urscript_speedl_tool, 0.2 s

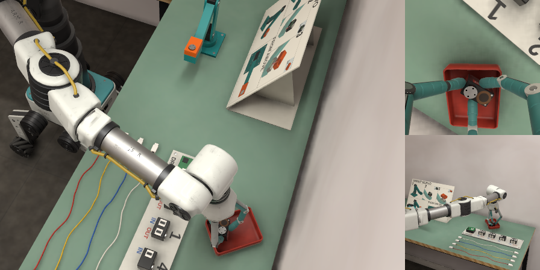R 114 1056 367, 16 98 -6, 21 2 98, 24, tips 0 -18 199, 15 9 199, -18 10 199. Camera 1095, 5 86 51, 100 -6 0

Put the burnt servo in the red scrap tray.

speedl(in_tool([0.003, 0.000, 0.004, 0.00, 0.00, 0.00]), a=5)
rq_move(242)
set_thumb([0.000, 0.000, 0.000])
set_index([0.000, 0.000, 0.000])
set_middle([0.000, 0.000, 0.000])
